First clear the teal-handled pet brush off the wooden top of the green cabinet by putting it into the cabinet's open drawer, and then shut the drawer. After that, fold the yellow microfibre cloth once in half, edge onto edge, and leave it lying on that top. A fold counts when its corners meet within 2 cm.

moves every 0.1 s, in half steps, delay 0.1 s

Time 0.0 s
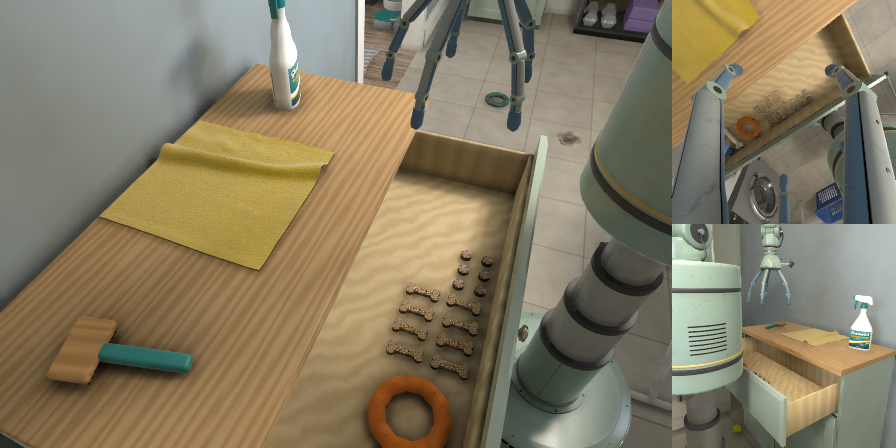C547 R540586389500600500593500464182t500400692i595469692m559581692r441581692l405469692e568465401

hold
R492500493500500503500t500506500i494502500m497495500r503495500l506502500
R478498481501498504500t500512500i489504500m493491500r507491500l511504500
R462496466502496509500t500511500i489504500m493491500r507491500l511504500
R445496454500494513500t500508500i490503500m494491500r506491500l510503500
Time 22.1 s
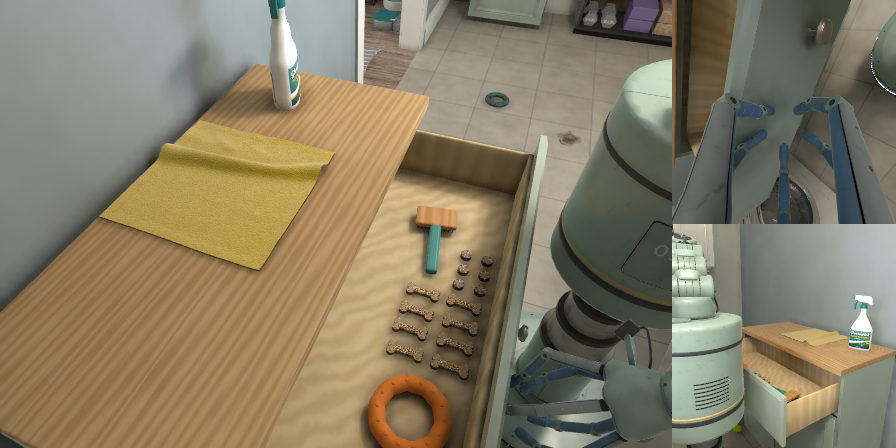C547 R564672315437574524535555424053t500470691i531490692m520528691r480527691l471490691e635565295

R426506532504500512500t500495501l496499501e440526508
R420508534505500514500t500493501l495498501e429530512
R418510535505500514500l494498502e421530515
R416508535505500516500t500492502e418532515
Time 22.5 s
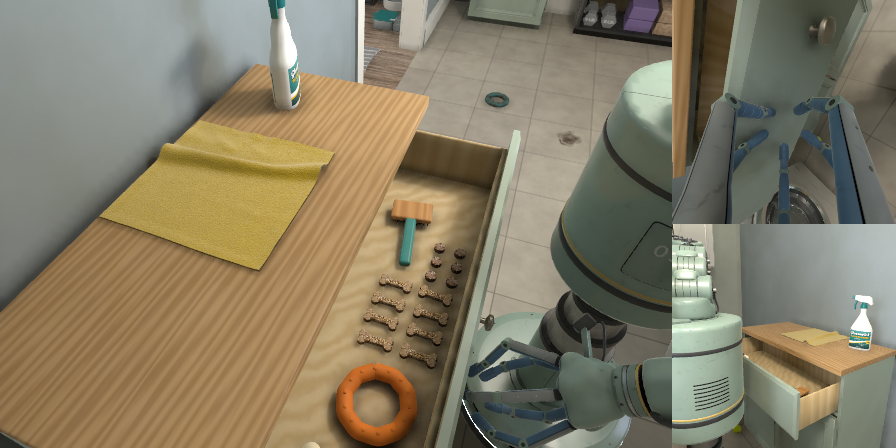C547 R549673321431567527529561426053t500470690i531490692m520528691r480527691l470490691e623570296

R416508535505500516500t500492502l494498502e415534515
R418510535504500515500t500492502e414534516
R417508533504498515500t500493502e414534516
R417508533505498514500t500493502l495498501
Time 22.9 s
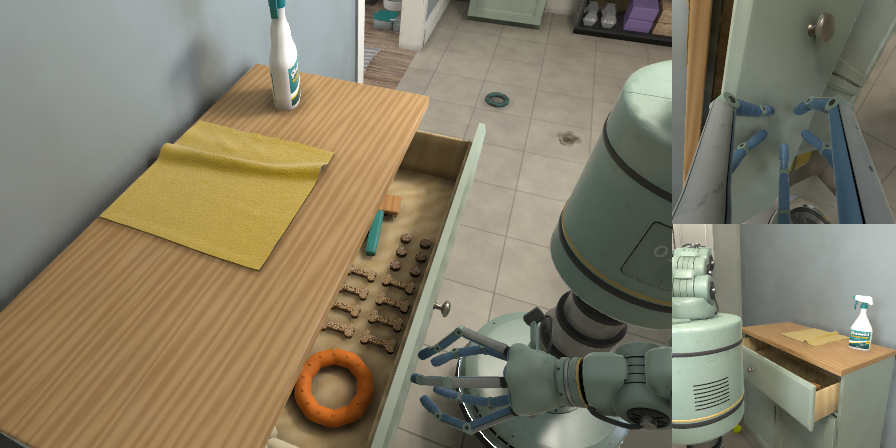C547 R531674327424558530522566428055t500467691i531490692m520528691r480527691l468490692e605577298

R416510535507498515500
R417508536505500516500
R422508533504500515500
R426506529503498513500t500496501l499500500
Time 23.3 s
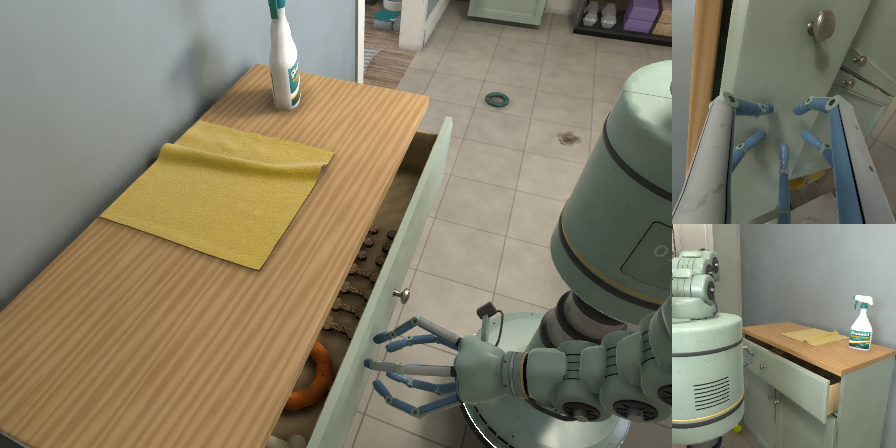C547 R514676334418548532514571431057t500464692i532490692m520528691r480527691l466489692e587586304

R440506526505498509500t500497501
R453504521503498508500t500498501l501500500
R465502514t500499500l502501499
R474500512l503501499
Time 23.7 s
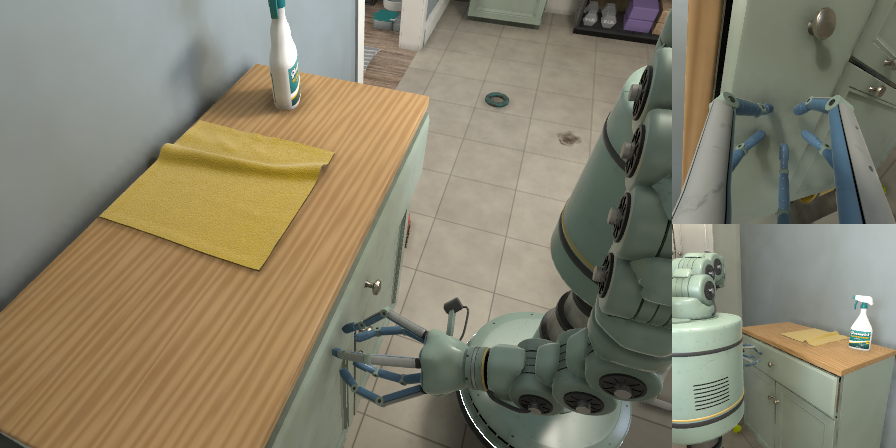C547 R502676338415541533509574433057t500464692i532490692m520528691r480527691l465489692e575592311

R477500510
R480500507t500499500
R486502505
Rt500499501
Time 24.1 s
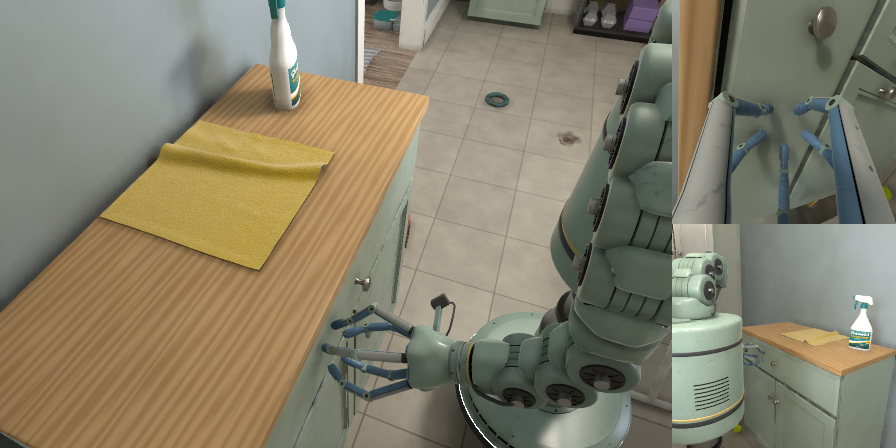C547 R498676340415541533509574433056t500466691i531490692m520528691r480527691l468490691e571592314

Rt500499501
hold
R500500500t500501501i497501500m499498500r502498500l502501500
R514496492502502496500t500507500i495502500m495493500r505493500l507502500
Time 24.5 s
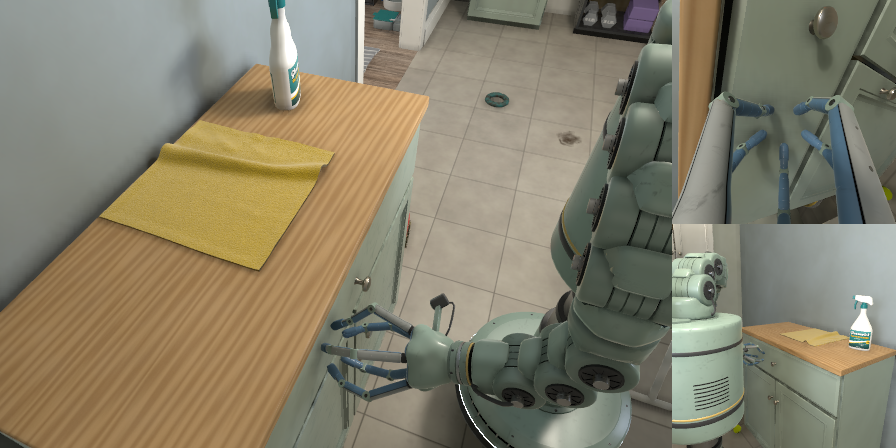C547 R498676340415540533509574433055t500466691i531490692m520528691r480527691l468490691e571593314

R531490481505506491500t500506500i495502500m494492500r503496500l509503500
R550480469509508485500t500506500i495502500m497496500r503496500l504501500
R556468465511512481500t500505500i495502500m498497500r502497500l504501500
R545454470509514475500t500507498i490503497m495493497r506491497l508502498
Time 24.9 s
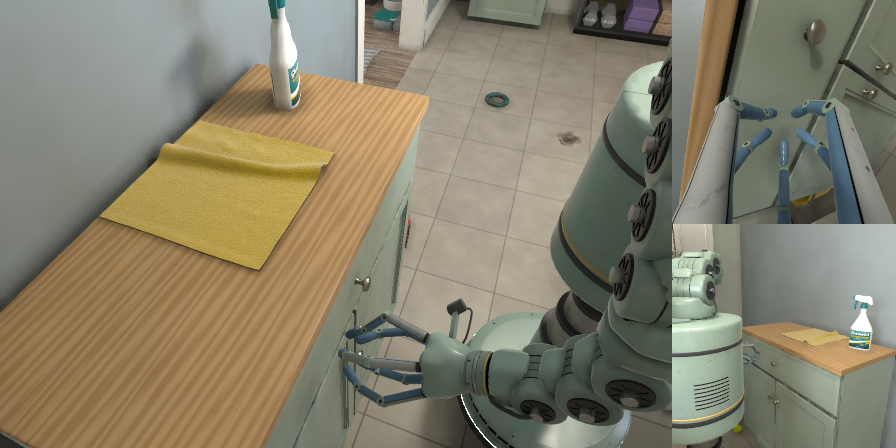C547 R506673336419545538512576436040t500473692i525492692m515520691r484522691l475492691e576588308

R527448479507516470500t500502500i498501500m499499500r501499500l501500500
R507438492504516466500r500500501l500500501
R493432498503516465500
R487432503500518464500
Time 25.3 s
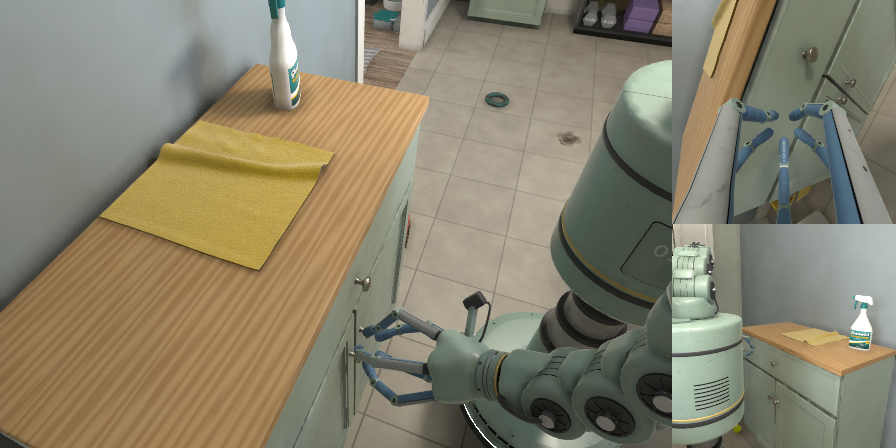C547 R512663333435559548522575438034t500476691i522493691m514519691r486519691l478493691e578569299

R483434508499518463500
R480434507499516463500
R479434511500514464500
R477434520499514466500
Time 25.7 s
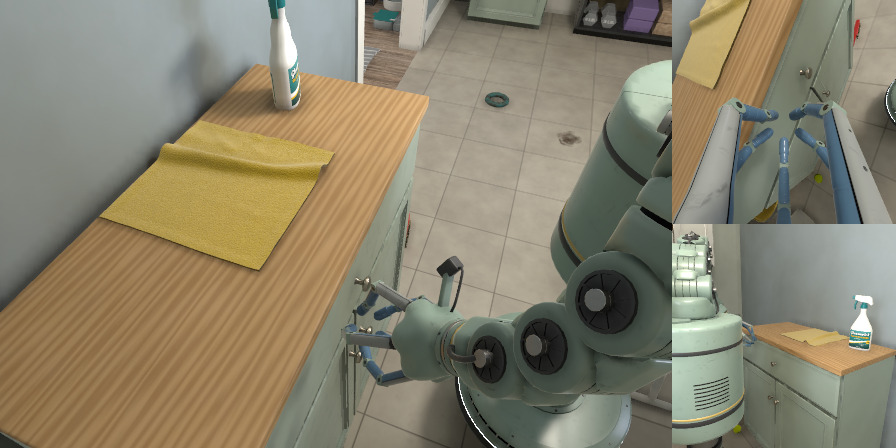C547 R509649335459573554534567434035t500476692i522493692m514519691r486519692l478493692e565547304

R472436526496514465500
R466442538492512466500
R460448553488510471500
R455460573483508478500
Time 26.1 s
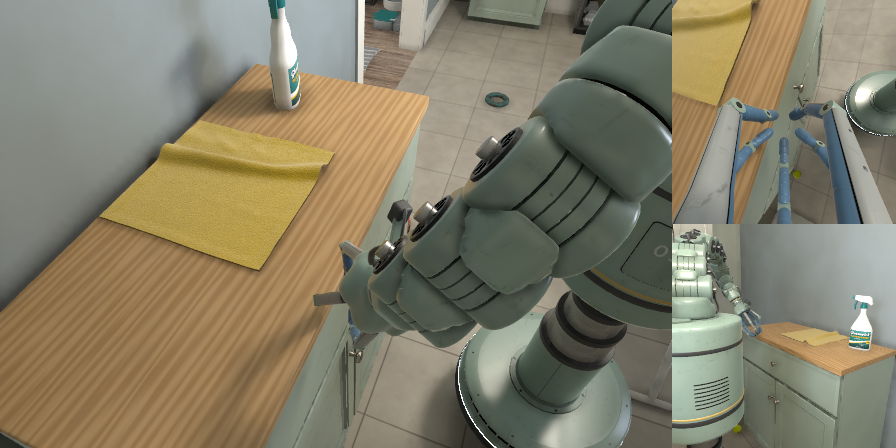C547 R505636341485584552543553427035t500476692i522493692m514519691r486519692l478493692e553536315

R449472585478506484500
R447484591475506491500
R448492593474504495500
R449496595472502499500
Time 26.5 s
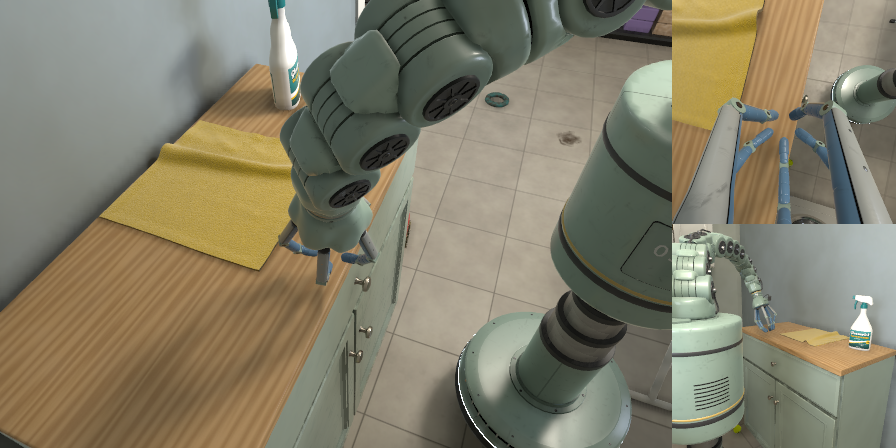C547 R495632358497593537544534417035t500476692i522493692m514519691r486519692l478493692e541531336

R449496595470502500500
R451498593472504499500
R448498593473504501500
R453500587474502500500
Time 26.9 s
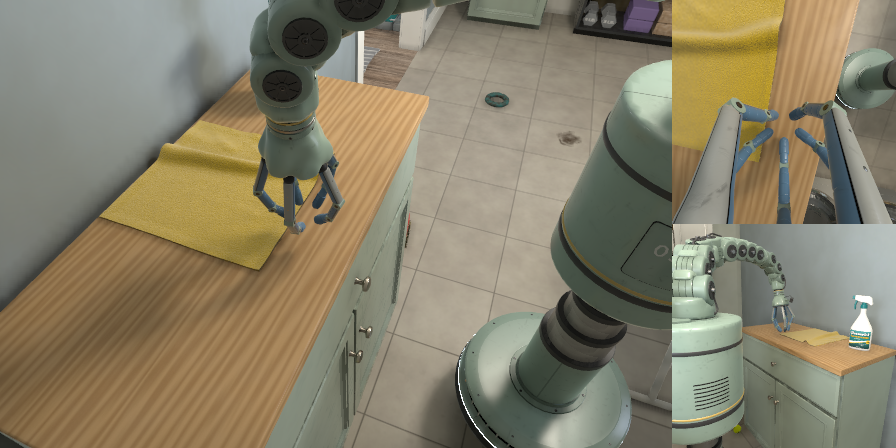C547 R484631377500599516541515410035t500476692i522493692m514519691r486519692l478493692e533533359

R458504580477502500500
R465520562483502501500e471552583
R474536548e479552561
R484542532496500501500
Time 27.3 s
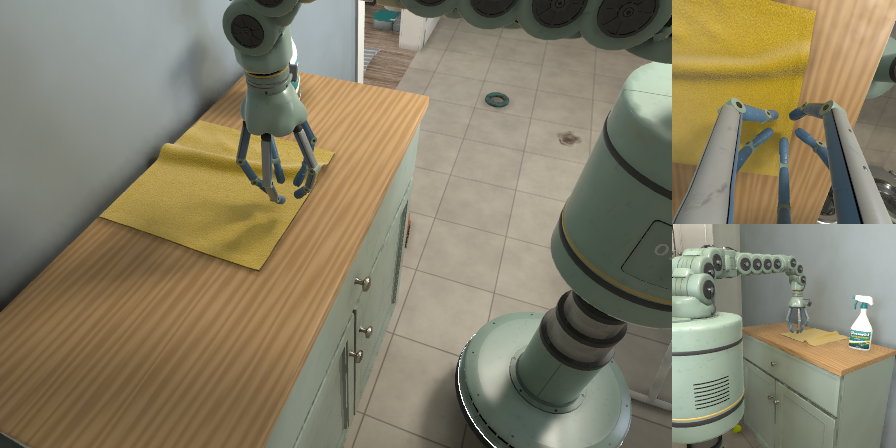C547 R475633391501600501540501408035t500476692i522493692m514519691r486519692l478493692e525545378

R492544519e492542526
R491532512e495512516
R499530506e497500510
R500522500
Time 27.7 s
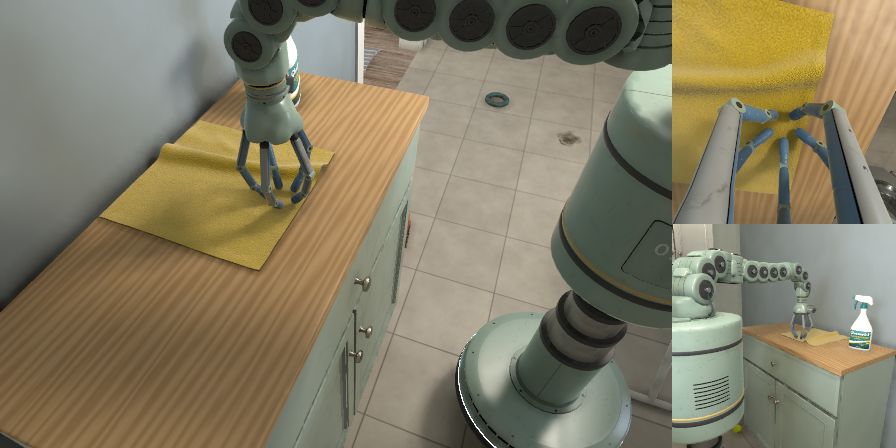C547 R474641395501600500541500409035t500476692i522493692m514519691r486519692l478493692e523554385

Rl499500500
R500510500i501500500r499501500
hold
hold
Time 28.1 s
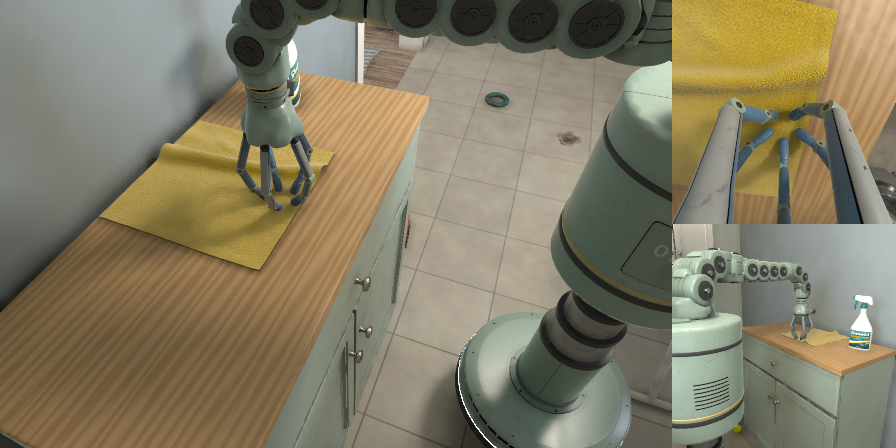C547 R473642395500600500541500409034t500477691i522493691m514519691r487518691l478493691e523553386

R510508497i501500501m500500501l498499501
R524506492i502499501
R539504485
R548504481r499502501
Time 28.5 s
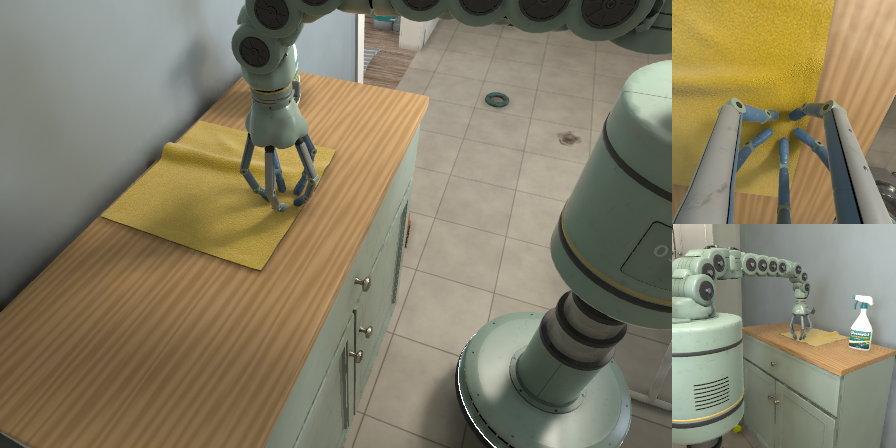C547 R476642394499600500540500408033t500476691i521493691m513517691r486519691l477492691e524548385

R550506479m502503501
R551506478
R553506477m503504501
R551506478
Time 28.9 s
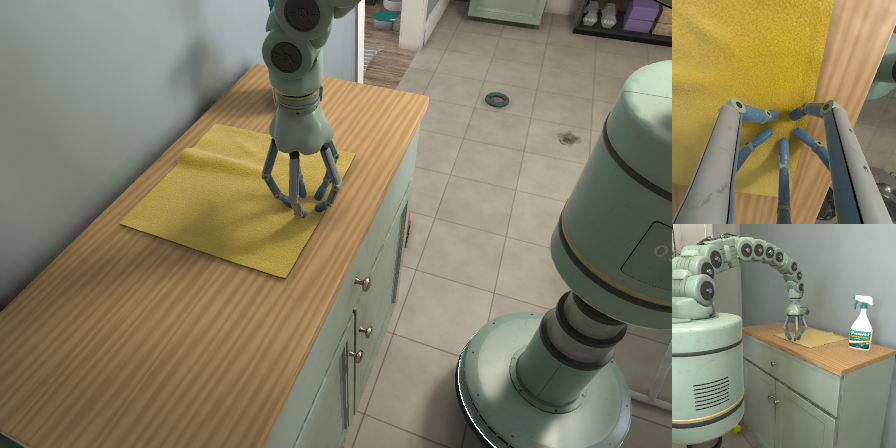C547 R486642390499600500540501408034t500476691i522493691m513518691r486519691l477492692e530536384

R543494480i503499501
R533478480
R514460479
R499448476i499500500m500499500r500499500l501500500
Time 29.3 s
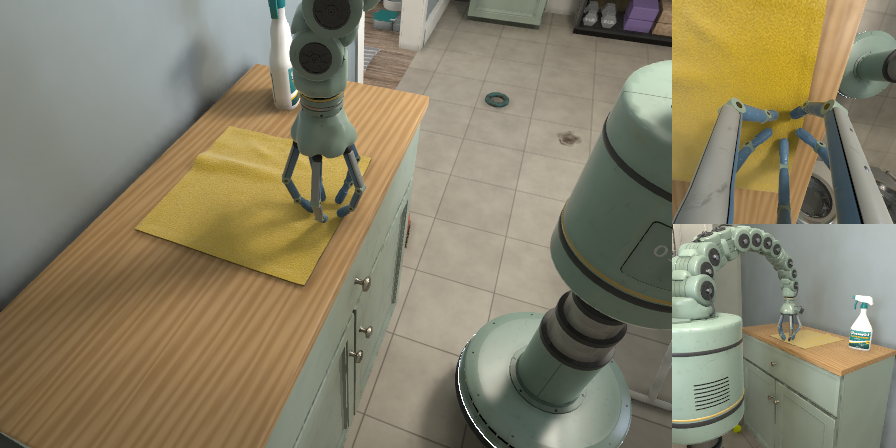C547 R494639386500600500540500409037t500476692i524492692m515521692r485520692l477492692e535529384

R490458457
R485472431i498501500m499498500
R481484413
R478492406
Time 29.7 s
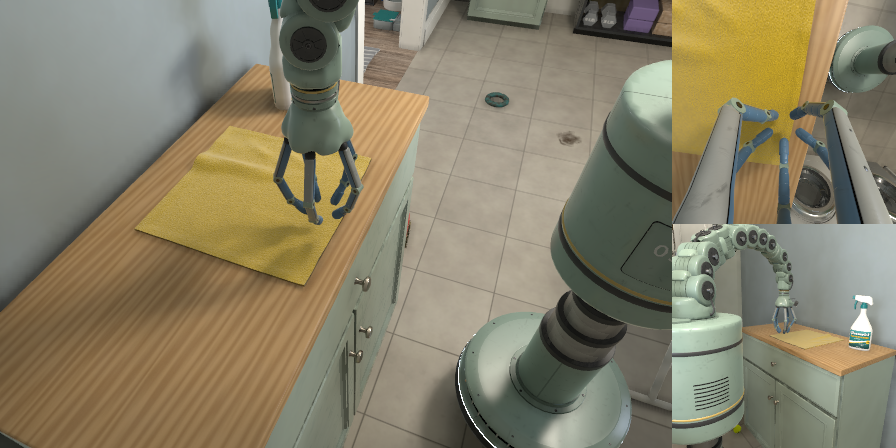C547 R492631375500600500540500408036t500476692i523493692m514520692r486519692l477493692e535523377

R481496406
R482496411
R485496428
R488496449
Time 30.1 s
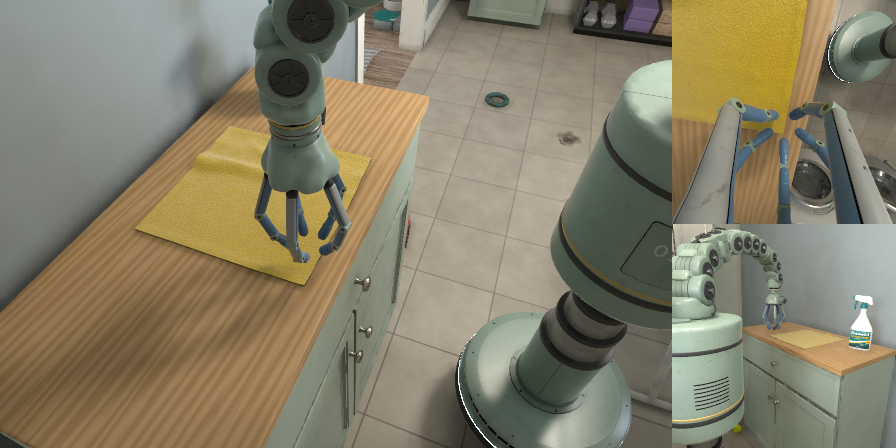C547 R488630356501600500540500409035t500476692i522493692m514519692r486519692l477493692e533526362

R496500472
hold
R499500498
hold
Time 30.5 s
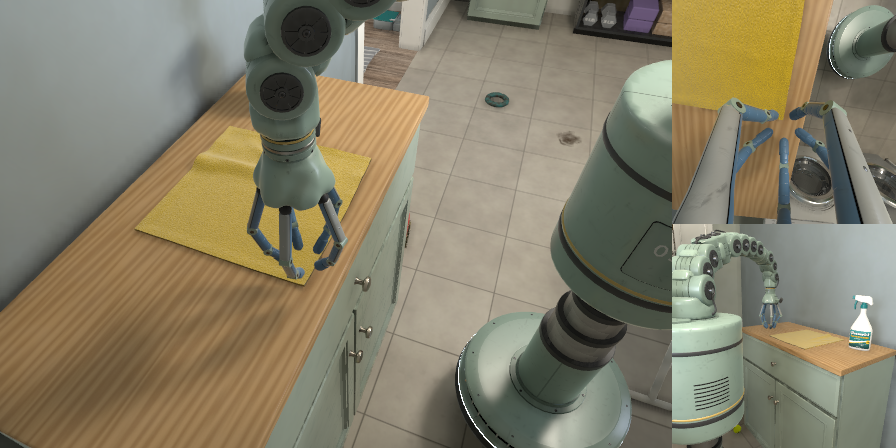C547 R487629351501600500540500409035t500476692i522493692m514519692r486519692l477493692e533528357

hold
R495512504
R491528505
R486540505500502500500
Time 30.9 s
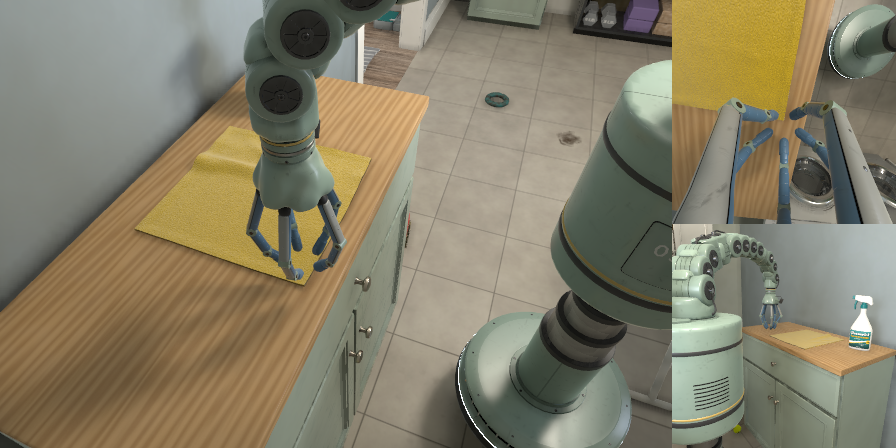C547 R486631351501600500540500409035t500476692i522493692m514519692r486519692l477493692e532529357

R485540504
R490538503
R497534502
R498524501
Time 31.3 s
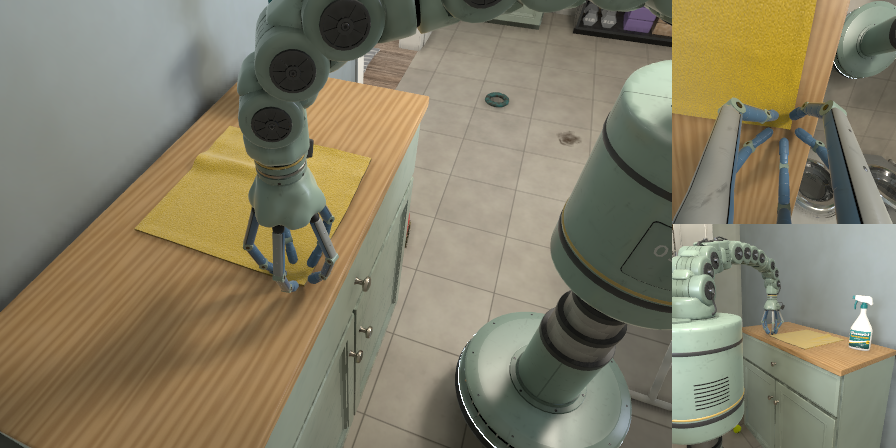C547 R484640352501600500540500408035t500476692i522493692m514519692r486519692l477493692e529537357

R500520500
R502516499
hold
R502512499500500500500
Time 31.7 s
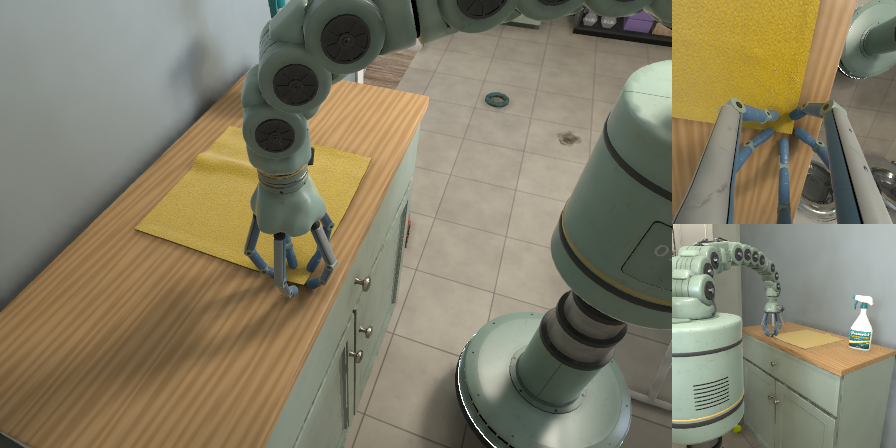C547 R483642352500600500539500408035t500477691i522493691m514519692r486519692l478493691e529539357

hold
Rt500501500m499498499r501499499l501500500
Rt500504500i496501500m496495499r503495499l504501500
Rr503496500
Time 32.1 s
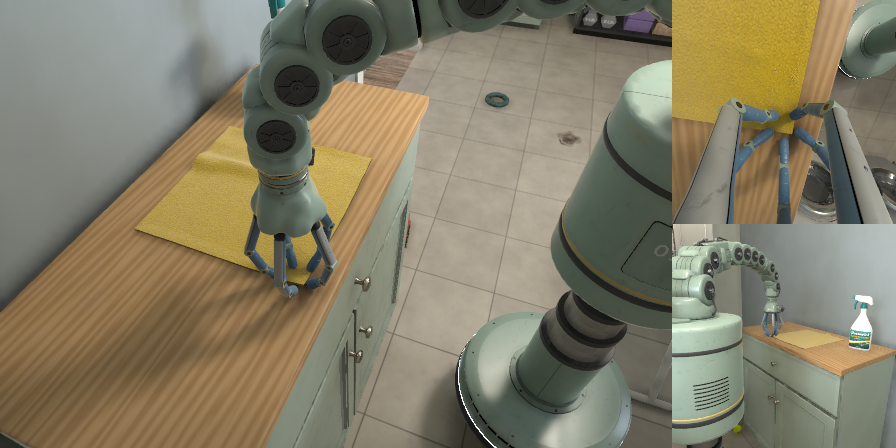C547 R483642352500600501539501408033t500477691i522493691m513518691r486519691l479493691e529539357

Rt500504500i496501500l504501500
Rt500504500i496501500m498497500r502497500l504501500
Rt500504500r503496500
Rt500504501i497501501m498497501r503496500l504501501
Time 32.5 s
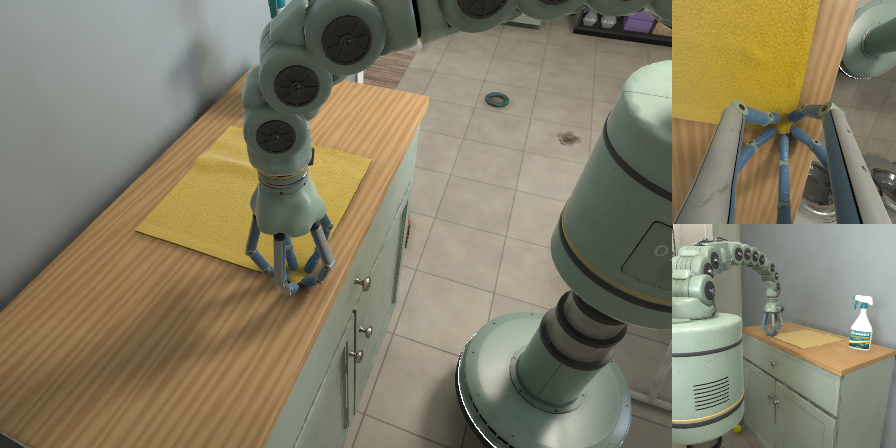C547 R483642352499600501539501408022t500482691i518494691m510513691r490514691l483495691e529539357

Rt500504501i497501501m498497501r503496501
Rt500499500i497501501m497496500r503496500l504501500
Ri496501500m496495500r503495500l505502500
Ri495502500m496495499r504495499l506502499
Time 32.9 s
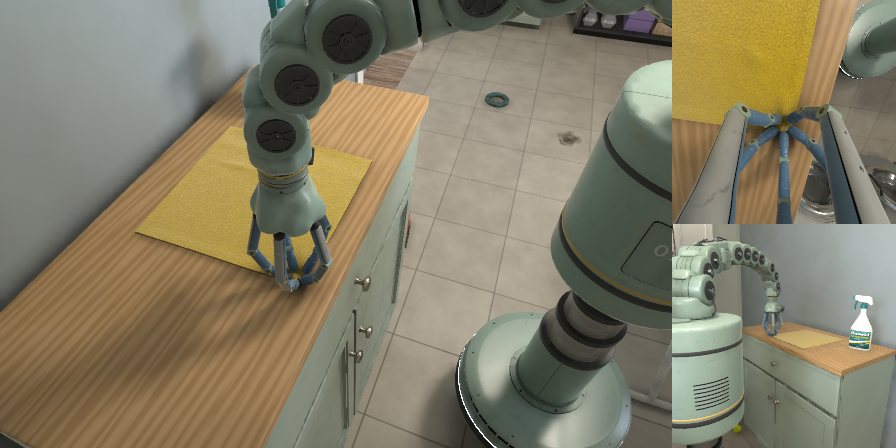C547 R483642352499600501539501408015t500483691i516495691m507510692r493510692l485495692e529539357

Rm497495500r504495500l501500500
Ri496501500m496495499r503495499
Ri501500500m496495499r503495499
Rm495494499r504495499
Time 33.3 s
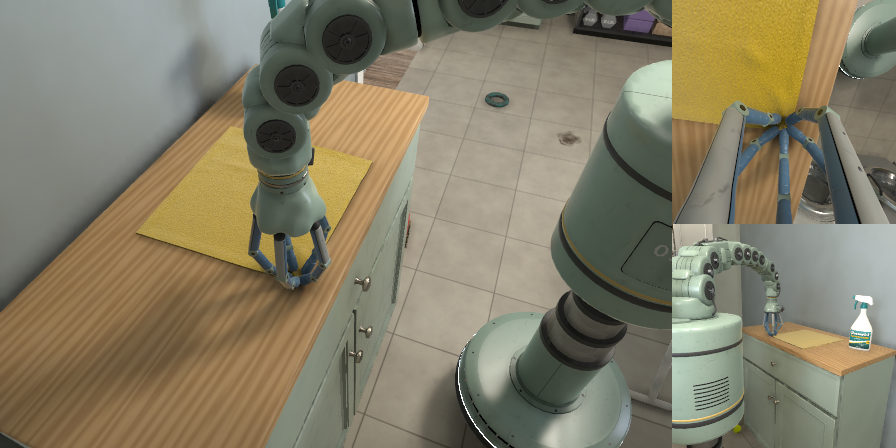C547 R483642352499600501539501408009t500482691i513496691m505507693r496505692l487496691e529539357

hold
Rm495494499r504495500
Rm497495498r503496498l501500500
R503512500t500505498i493502497m493490494r507491494l508503497
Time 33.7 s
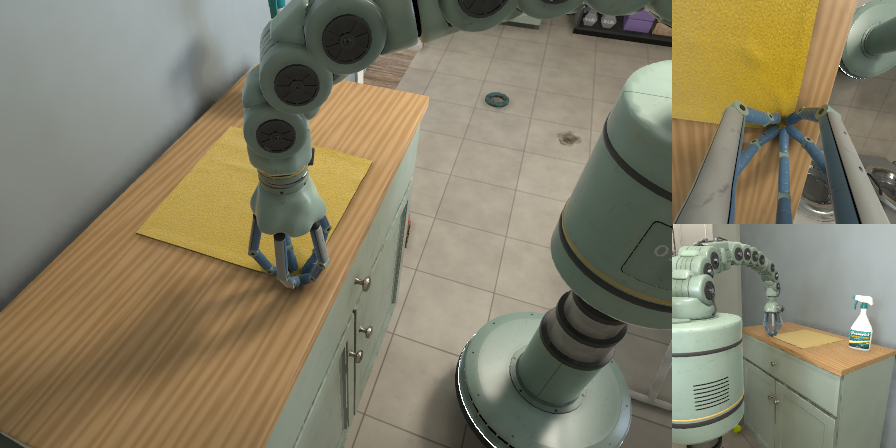C547 R483642352499600500540501408008t500482691i514495691m504506693r497504693l487496691e529539357

Rt500511496i485505494m488484490r511485490l515505493
Rt500514495i481506492m485479488r514481489l519506492
hold
hold
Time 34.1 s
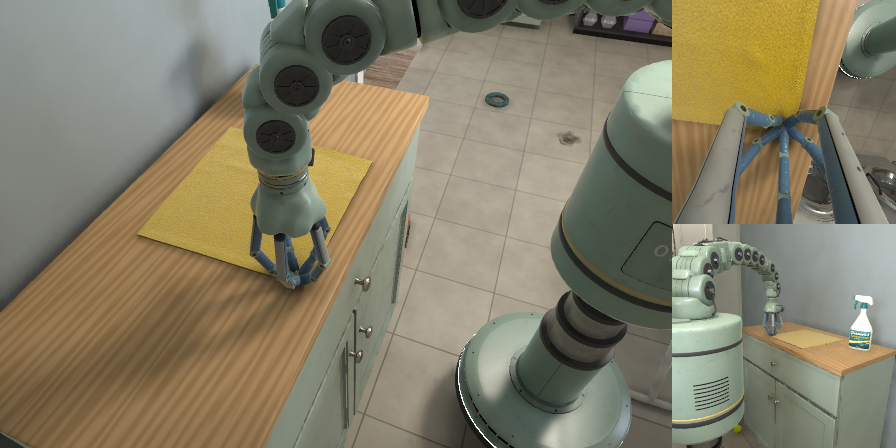C547 R483642352500600500540500408004t500486690i509497689m504505692r498503692l492498689e529539357

R494494505
R485480509500500500500
R478464514
R472452516
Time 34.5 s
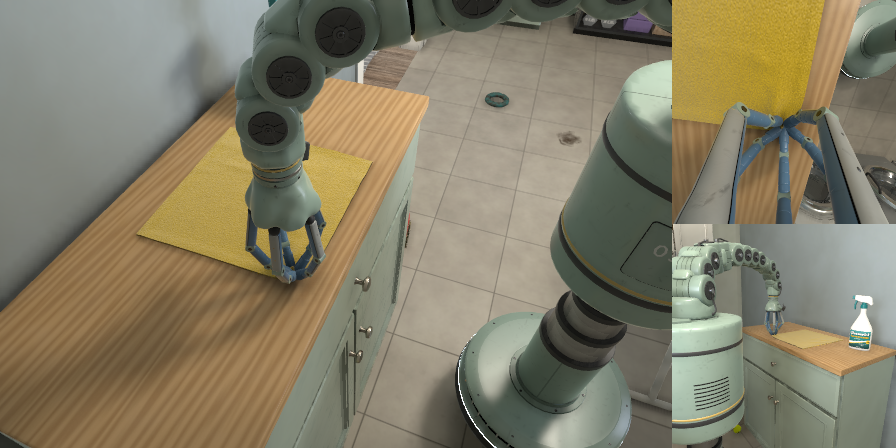C547 R481640353500600500539500408003t500487690i508497689m504505693r498503692l493498689e528539357

R469452516500500503500
R467456516499500506500
R466458518500500507500
R457460520499500511500
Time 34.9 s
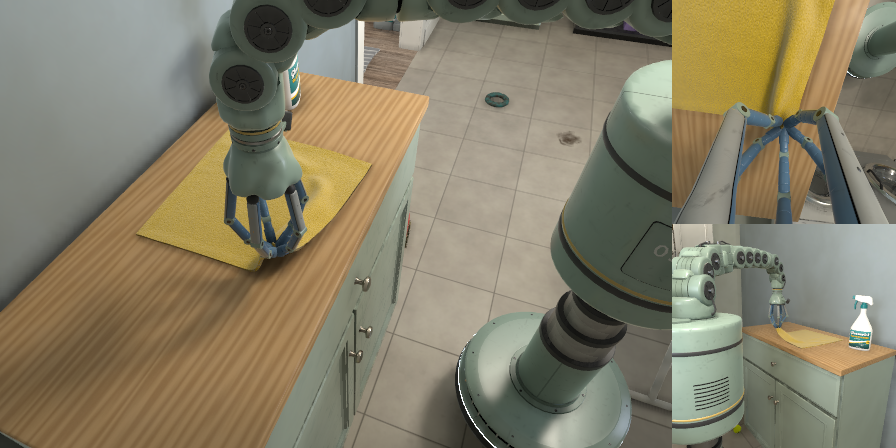C547 R474629356497600500539501408004t500487690i508497689m504505693r498503692l493498689e527538360

R454464523499500516500
R448464525500500520500
R445468524500500523500
R443474524498500524500
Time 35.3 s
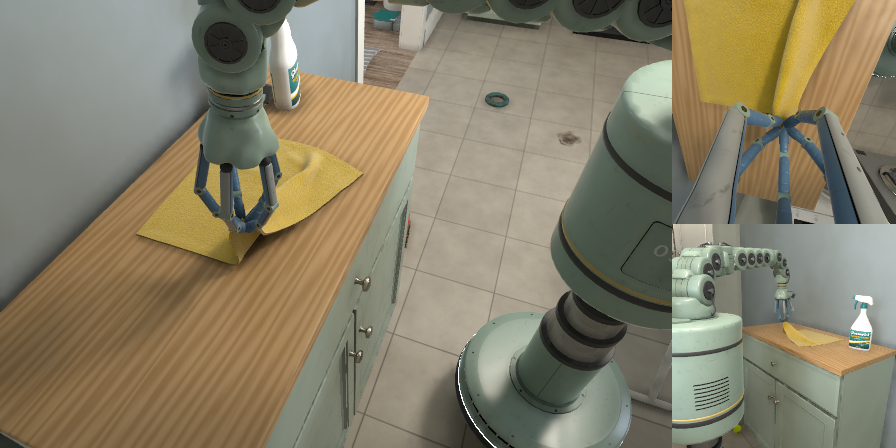C547 R463621361485599499539505408003t500487690i508497689m504505693r498503692l493498689e526537363

R443480524498500527500r514481489
R446490521500500526500
R450498521500500526500t500510496
R452508519500500526500
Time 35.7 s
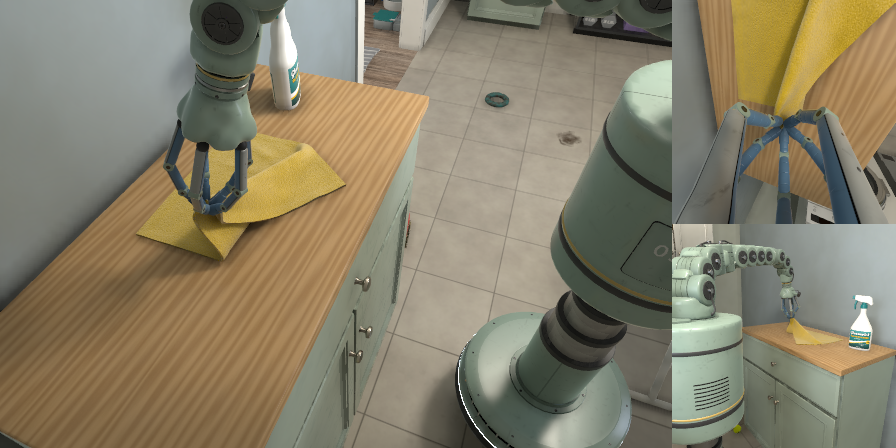C547 R450618366468595498538511408003t500487690i508497689m504505693r498503692l493498689e527535366

R458518517500500523500
R461526515500502523500
R461532515500502523500
R463534514501500522500
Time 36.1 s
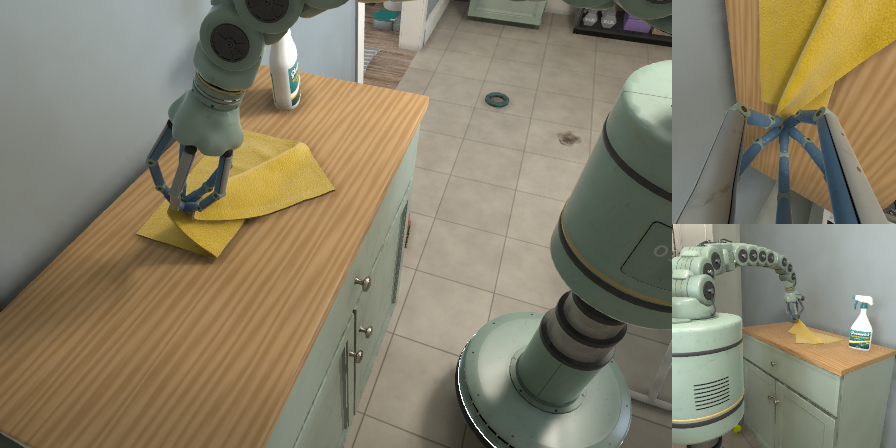C547 R440621370453588498535516408003t500487690i508497689m504505693r498503692l493498689e527537369

R466528511502500519500
R476522508499500516500
R488514504500500510500
hold
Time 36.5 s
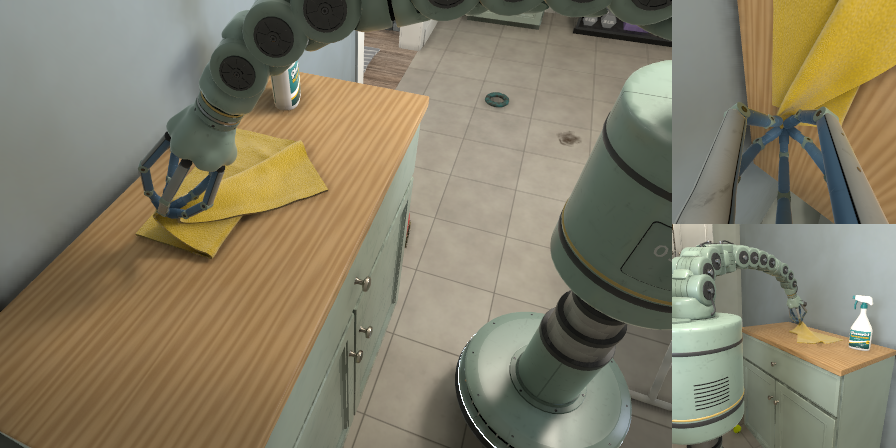C547 R433626372443582498533521408003t500487690i508497688m504505693r498503692l493498689e527543371

hold
hold
hold
hold
